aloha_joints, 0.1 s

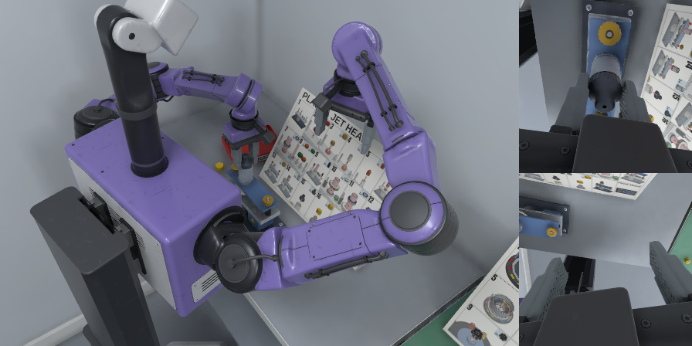R joints 139 49 76 107 -5 -130 95, 400 -181 383, 0 0 -100, 19 -98 0, 94. L joints 77 34 111 126 -38 -138 -143, 352 68 185, 0 0 -100, 97 -25 0, 37. Torso joints 824. Base. Camera -257 -594 1014, 51 51 -70, 71 -71 0
[1.345, 0.599, 1.946, 2.200, -0.667, -2.403, -2.490, 0.39, 2.435, 0.848, 1.326, 1.868, -0.093, -2.263, 1.655, 1.00, 0.824, 0.000, 0.000, 0.000]

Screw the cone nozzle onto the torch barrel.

[1.344, 0.599, 1.944, 2.201, -0.672, -2.400, -2.482, 0.51, 2.435, 0.847, 1.326, 1.868, -0.093, -2.263, 1.655, 1.00, 0.824, 0.000, 0.000, 0.000]
